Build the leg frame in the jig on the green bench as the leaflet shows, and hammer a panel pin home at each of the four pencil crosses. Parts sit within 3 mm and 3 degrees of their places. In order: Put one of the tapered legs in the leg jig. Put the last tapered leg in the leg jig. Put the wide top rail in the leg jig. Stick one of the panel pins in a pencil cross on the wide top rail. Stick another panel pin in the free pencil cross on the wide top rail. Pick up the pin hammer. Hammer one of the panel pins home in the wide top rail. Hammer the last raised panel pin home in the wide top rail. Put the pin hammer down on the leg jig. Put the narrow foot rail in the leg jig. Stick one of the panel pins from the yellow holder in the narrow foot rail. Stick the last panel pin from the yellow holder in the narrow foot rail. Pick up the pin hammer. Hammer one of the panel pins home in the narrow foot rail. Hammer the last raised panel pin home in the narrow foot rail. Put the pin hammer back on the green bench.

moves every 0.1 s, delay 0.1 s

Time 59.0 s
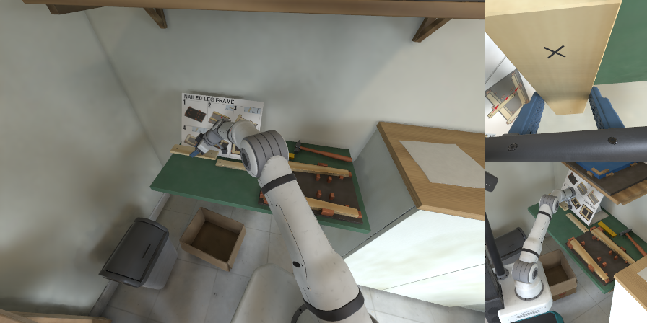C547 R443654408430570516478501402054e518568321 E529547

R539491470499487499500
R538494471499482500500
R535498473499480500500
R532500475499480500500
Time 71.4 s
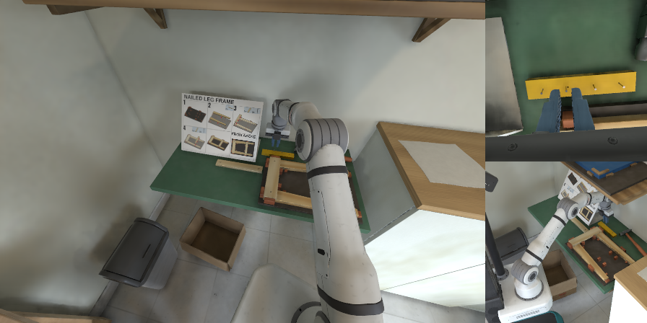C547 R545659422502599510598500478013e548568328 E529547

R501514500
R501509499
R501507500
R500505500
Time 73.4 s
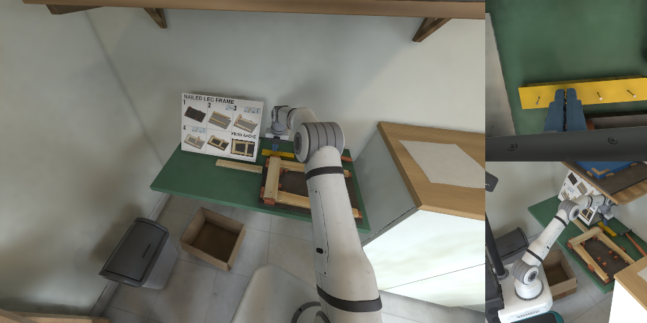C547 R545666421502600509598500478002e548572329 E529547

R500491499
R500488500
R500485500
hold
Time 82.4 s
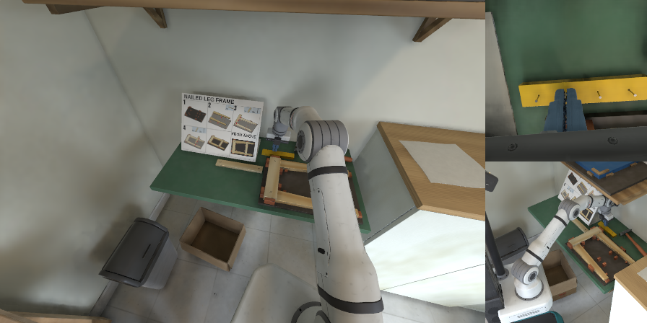C547 R545666421497599511597505478002e549570328 E529547

R504495499500500500500
hold
hold
hold
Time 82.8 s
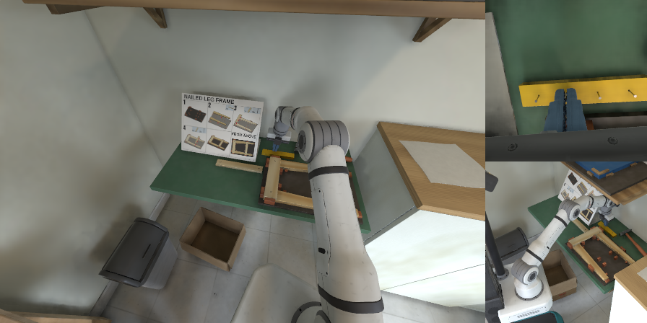C547 R546666421496599510597506478002e550570328 E529547

R504495499501500501500
R505495499501500503500
R505495499501500504500
R506495498501500504500
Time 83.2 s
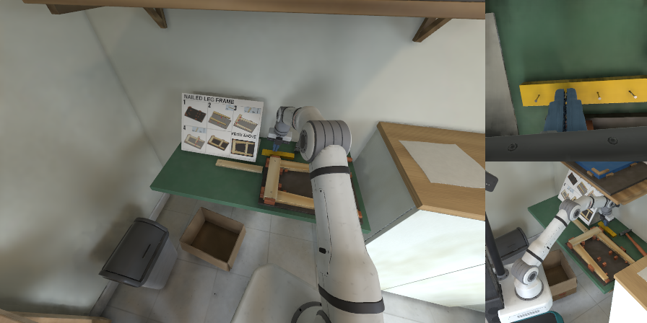C547 R546666421492599511597511479002e551570328 E529547

R507495498501500504500
R507495498501500503500
R507495498
hold
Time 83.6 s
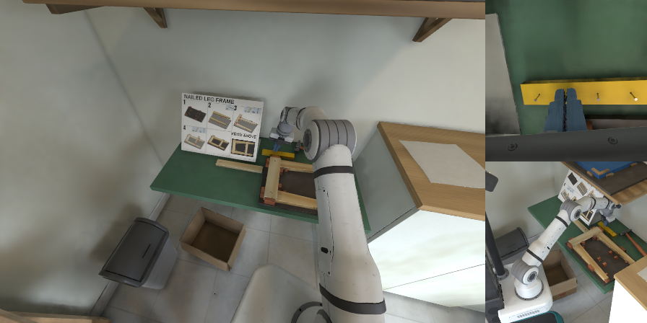C547 R546666421486598513596516479002e553569328 E529547

hold
hold
hold
R504495499500500497500
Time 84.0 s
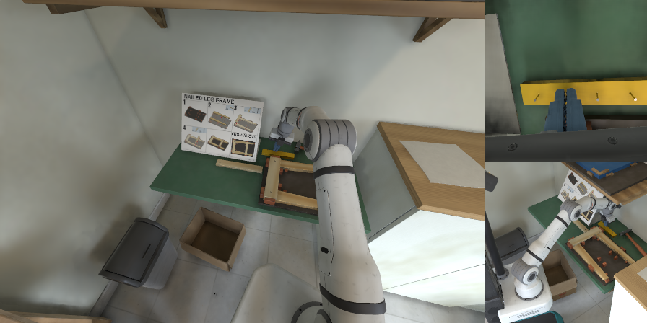C547 R546666421486598513596516479001e553569327 E529547

R502495499499500495500
R501494500499500493500
R499494500499500492500
R497494501499500493500
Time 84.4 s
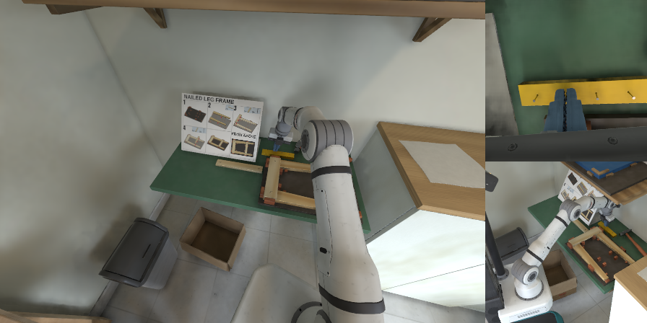C547 R546666421494599511597508479002e550570328 E529547

R496494501499500494500
R494494501499500494500
R494495501499500494500
R493495501500500494500
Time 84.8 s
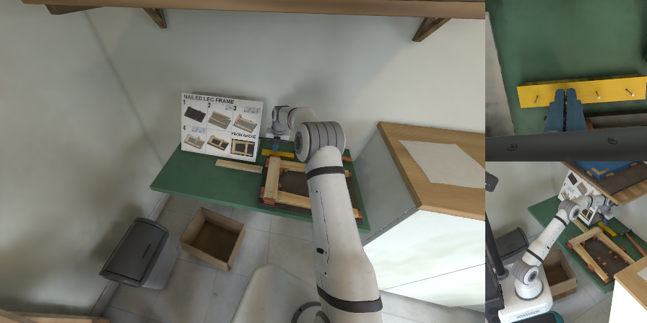C547 R545666421502600509598499478001e548571329 E529547

R493495502500500495500
R493495502500500497500
hold
hold
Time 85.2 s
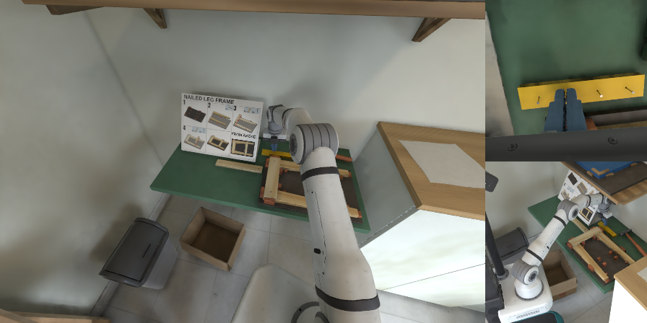C547 R545666421509599507597492478002e545573330 E529547

hold
hold
R497495501502500504500
R499495500502500507500
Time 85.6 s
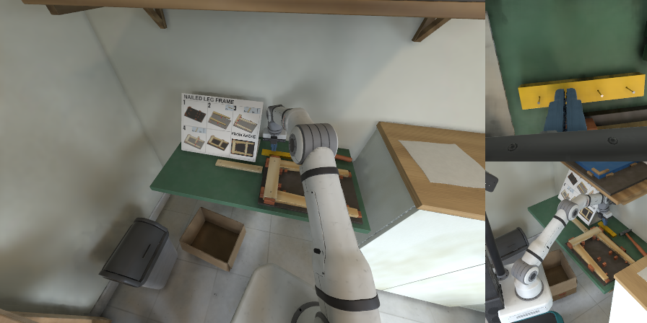C547 R544666421508599508597494478002e545573330 E529547

R501495500502500508500
R503495499502500508500
R505495498503500507500
R506495498502500507500
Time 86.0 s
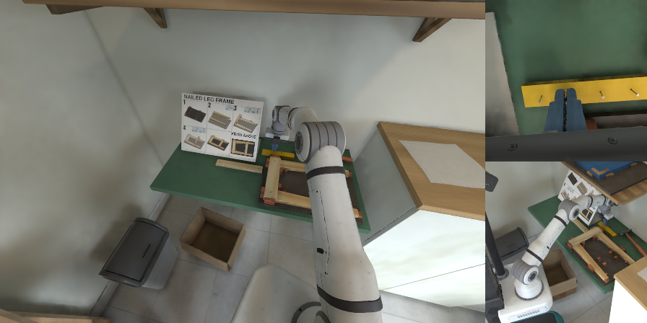C547 R545666421498599510597505478001e548571329 E529547

R507495498502500508500
R508495498502500508500
R509495497502500507500
R508495497501500506500
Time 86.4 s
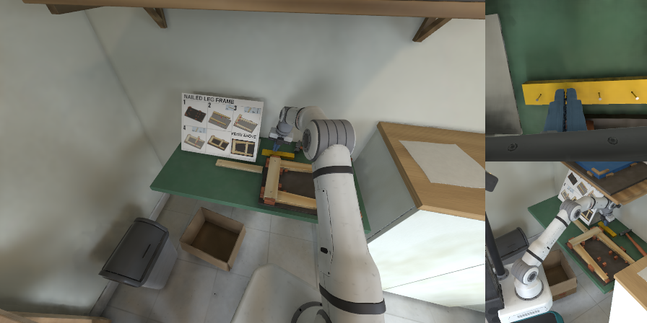C547 R546666421485598513596517479002e553569327 E529547

R507495497501500504500
hold
hold
R506494497
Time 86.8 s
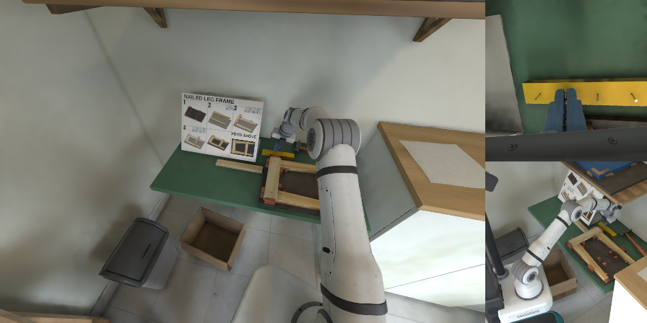C547 R546666421481597514595522479002e555568327 E529547

hold
hold
R504494498499500496500
R502493498498500493500
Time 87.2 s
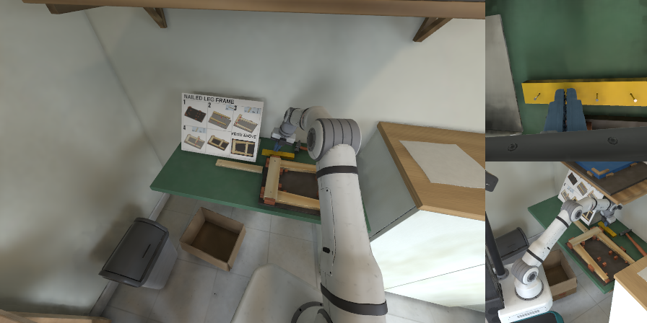C547 R546666421481597514595522479002e555568327 E529547

R500493499498500492500
R498493500499500492500
R496493500499500492500
R495493500499500492500
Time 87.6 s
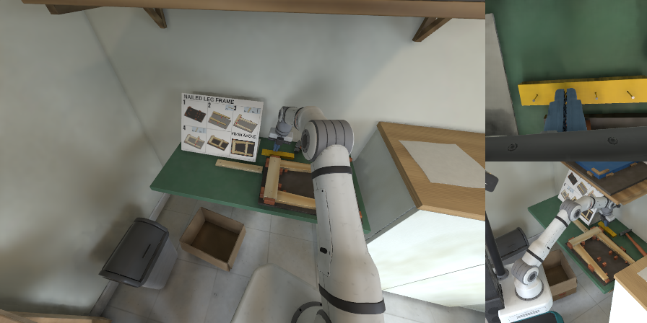C547 R546666421493599511597510478001e551569328 E529547

R494493500499500493500
R493493500499500493500
R493493501499500493500
R492492501499500493500
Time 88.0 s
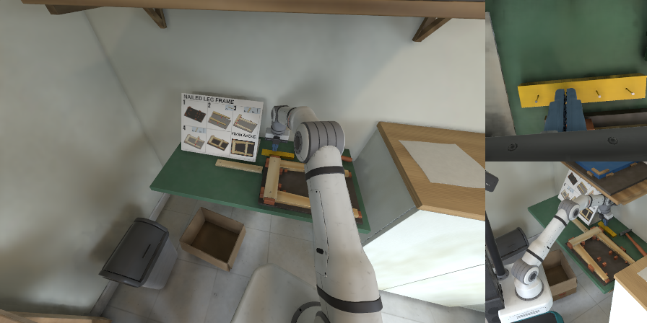C547 R545666421505600508597497478002e546572329 E529547

hold
hold
hold
hold
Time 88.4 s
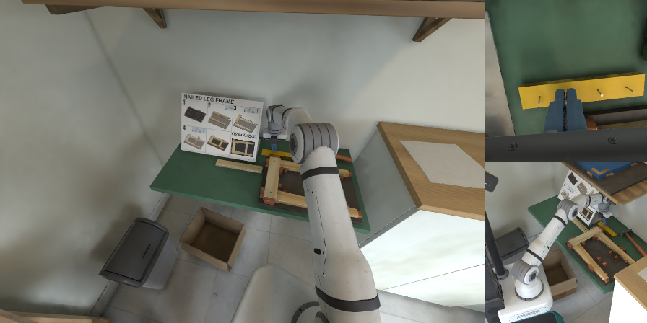C547 R544666421509599507597493478002e545573329 E529547

hold
R497493500
R499493499501499503500
R501492499501499504500
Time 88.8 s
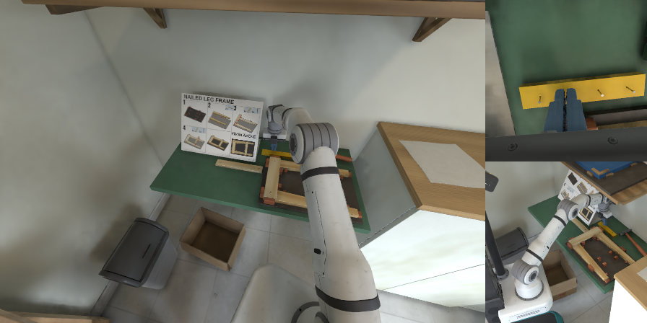C547 R544666421509599507597493478002e545573329 E529547

R502492499501500504500
R504492499501500503500
R505492498501500503500
hold
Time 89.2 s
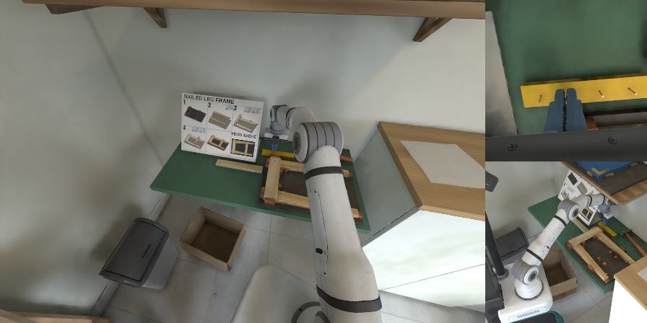C547 R545666421502600509598500479002e548571328 E529547

hold
hold
hold
hold
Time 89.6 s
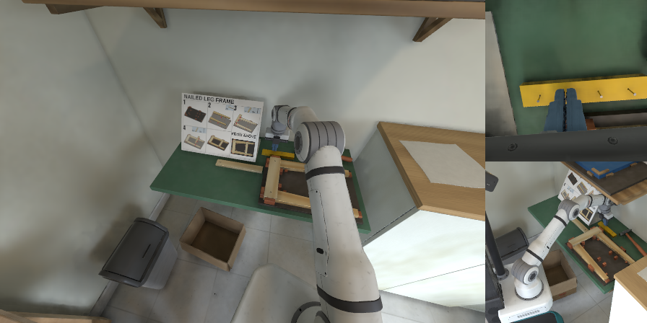C547 R545666421501600509598501479002e548571328 E529547

R502494499
R501496500
R500498500
R500499500501500500515
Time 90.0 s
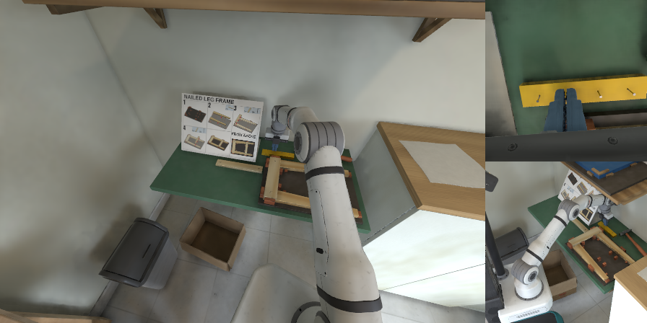C547 R545666421502600509598500479002e548572329 E529547

R500499500501500500507
hold
R500502499
hold
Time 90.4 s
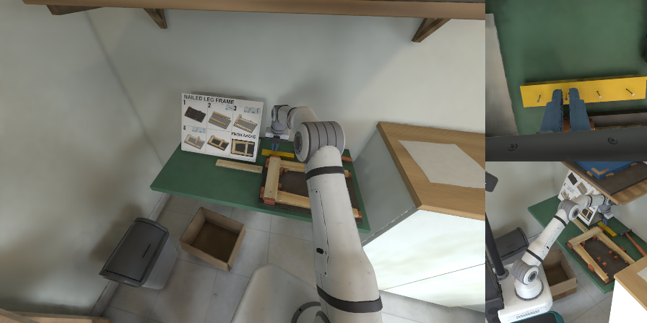C547 R545665422502600510598500479007e548571329 E529547

R500504499
R501507499
R500508499
R500507500
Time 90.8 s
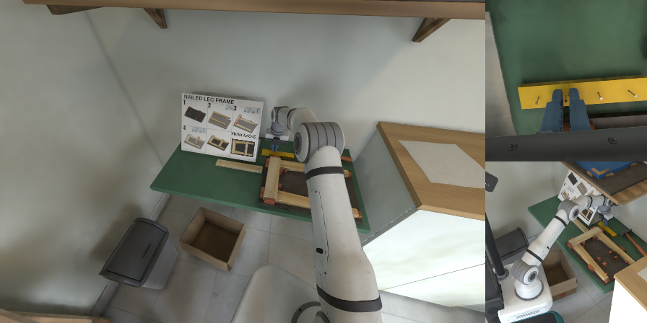C547 R545668421502600509598500479007e548572329 E529547

hold
hold
R500500499
R500500499500500500493
